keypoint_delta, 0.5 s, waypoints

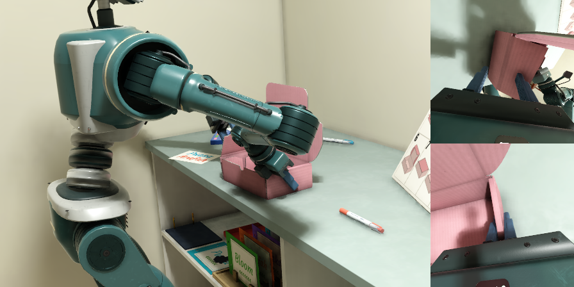R 158 514 1499, 53 79 30, 50 0 -87, 9. L 22 447 1713, 34 74 -58, 37 -68 -64, 60. Base. Camera 1338, -2 25 97, 100 8 0

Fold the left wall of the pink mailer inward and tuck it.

R499504500506498492497498507 L517506472497507505499499501 B500500500
